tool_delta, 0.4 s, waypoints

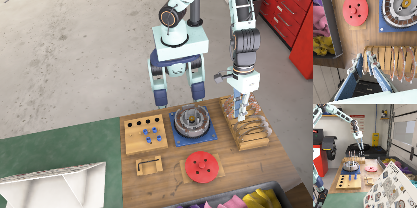R 220 697 482, 2 96 -28, -34 27 90, 14. Base. Camera 903, -10 77 62, 99 13 0

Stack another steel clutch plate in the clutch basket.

R414503503469523517501 B500500500
